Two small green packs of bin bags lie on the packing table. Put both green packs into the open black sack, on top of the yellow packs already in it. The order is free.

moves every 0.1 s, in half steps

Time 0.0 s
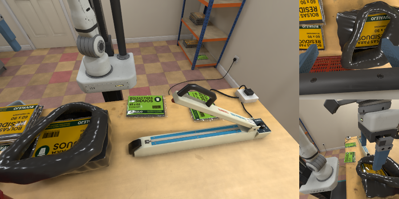C547 R393545337500600499599500516110e420486427

hold
R513508506
R533520513
R557532523500502500500
R576546532500504500500
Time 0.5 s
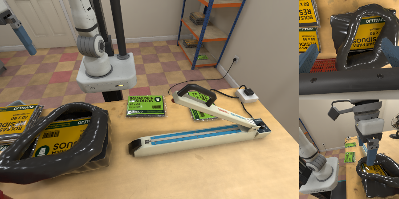C547 R402551340500600499599500515110e421486430

R590554537500504500500
R596558540500504500500
R599560542
R600560542500504498500
R600558542500504498500
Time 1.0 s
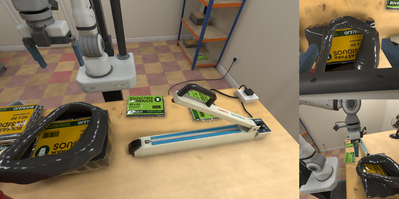C547 R429567351499600499599501511110e419487441

R599560542
R598562540500504498500
R598564540
R594568539502504498500
R592574537
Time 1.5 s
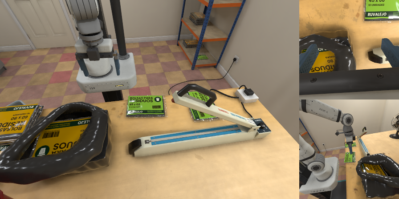C547 R455584361499600500600501508110e416487438

R587578536500504498500
R585582534
R580588531500502498500
R576592530502504500500
R572596528
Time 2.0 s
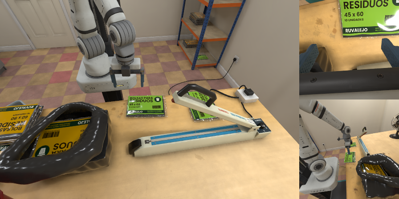C547 R477608370499600500600501504110e427487422

R568598527500502498500
R565598525500502498500
R561594526500502498500
R552580521500502498500
R541562515
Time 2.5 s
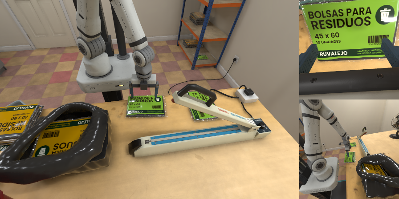C547 R493632377499600500600501503110e451494407

R526538508502502498500
R511516502
hold
hold
hold
R499508496
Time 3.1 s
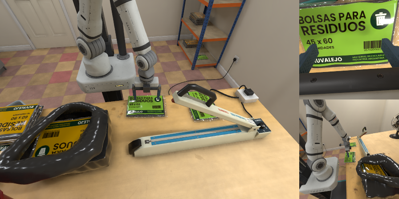C547 R495635377500600500600500502110e456496404

R499516492500502500500
R498520490
R498518490500502500500
R497518494
R500520498
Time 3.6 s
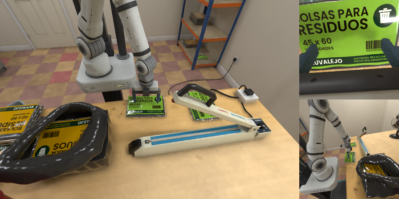C547 R494640375500600500600500500110e460499400

R500520502
R500518502
R500514500
R500514500
R500514500
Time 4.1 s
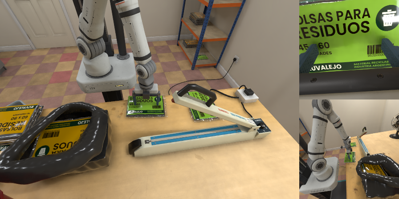C547 R494645375500600500600500500110e463502398

R500514500
R500512500
R500512500
R500510500
hold
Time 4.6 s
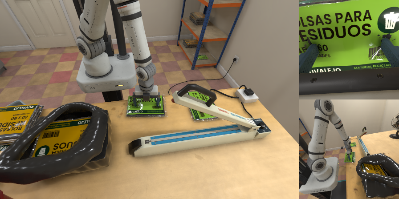C547 R495648375500600500600500500110e465503397

hold
R500512500
R500518500500500500490
R500514500500500500490
R500512500500500500490
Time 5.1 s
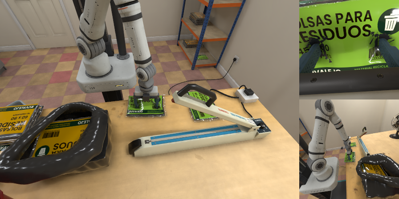C547 R495649375500600500600500500100e466504396

R500512500500500500490
R498512500500500500490
R498512500500500500490
R500510502500500500490
R500510502500500500490
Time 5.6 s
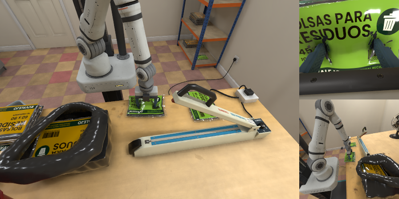C547 R495649375500600500600500500080e466504396

R498510500500500500490
R498510500500500502490
R498510500500500502490
R498512500502500500490
R498512500502500500490
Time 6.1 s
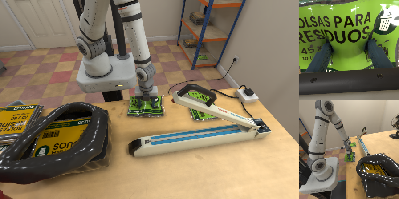C547 R494649375501600500600499500062e466504396

R498510500500500502490
R500510502500500502490
R500512502500500500490
R500512502500500500490
R500512502500500500490
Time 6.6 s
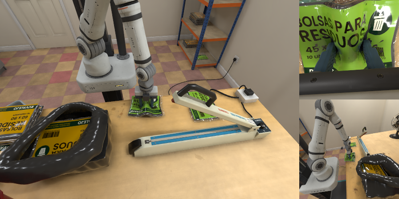C547 R495649375500600499600500500043e466504396

R500512502502500500490
R498512500502500500490
R500512500500500500490
R500512502500500500490
R500512502500500500490
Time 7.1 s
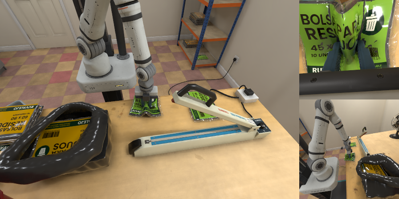C547 R494648375500600499600500500025e466504396

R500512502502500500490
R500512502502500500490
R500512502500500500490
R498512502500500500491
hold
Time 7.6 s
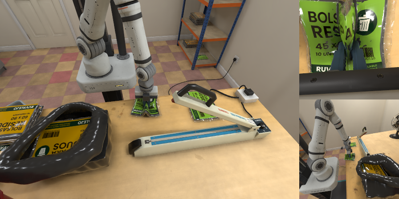C547 R495648375500600499600500500010e466504396

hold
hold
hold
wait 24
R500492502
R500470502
